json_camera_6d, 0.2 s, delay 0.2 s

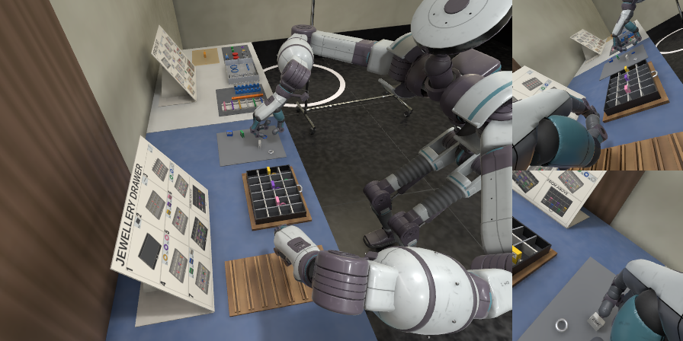R 47 -139 1167, 6 74 67, -97 21 -15, 17, tips 24 32 133, 26 84 135, 9 54 93. L 81 221 714, -5 60 80, 52 70 -49, 0, tips 45 -96 117, 40 -136 150, 7 -50 80. Base. Camera 742, -5 -73 -68
{"right": {"position": [0.047, -0.139, 1.167], "rotation": [0.247, 0.637, -0.730, -0.967, 0.207, -0.146], "gripper": 0.017, "thumb": [0.024, 0.032, 0.133], "index": [0.026, 0.084, 0.135], "middle": [0.009, 0.054, 0.093]}, "left": {"position": [0.081, 0.221, 0.714], "rotation": [0.853, -0.387, 0.349, 0.519, 0.697, -0.494], "gripper": 0.000, "thumb": [0.045, -0.096, 0.117], "index": [0.040, -0.136, 0.150], "middle": [0.007, -0.050, 0.080]}, "base": [0.000, 0.000, 0.000]}

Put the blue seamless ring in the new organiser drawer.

{"right": {"position": [0.031, -0.168, 1.222], "rotation": [0.243, 0.649, -0.721, -0.969, 0.204, -0.142], "gripper": 0.017, "thumb": [0.024, 0.032, 0.133], "index": [0.026, 0.084, 0.135], "middle": [0.009, 0.054, 0.093]}, "left": {"position": [0.080, 0.221, 0.715], "rotation": [0.853, -0.388, 0.349, 0.519, 0.697, -0.495], "gripper": 0.000, "thumb": [0.045, -0.096, 0.117], "index": [0.040, -0.136, 0.150], "middle": [0.007, -0.050, 0.081]}, "base": [0.000, 0.000, 0.000]}
